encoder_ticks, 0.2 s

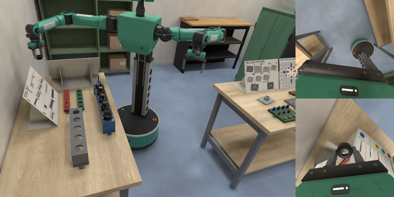R joints 92 76 -95 79 -89 87 -85, 559 -641 286, 0 0 -100, -100 5 0, 49. L joints 8 99 3 108 102 -98 19, 437 547 425, 0 0 -100, 0 -100 0, 110. Torso joints 750. Base. Camera 1658 649 960, -79 -25 -56, -36 93 9
3094,2916,971,2942,1032,3038,1083,49,2142,3177,2086,3277,3213,932,2259,110,750,0,0,2048

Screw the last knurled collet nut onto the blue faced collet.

3114,2922,992,3033,1034,3086,1078,39,2142,3177,2086,3277,3213,932,2259,110,750,0,0,2048
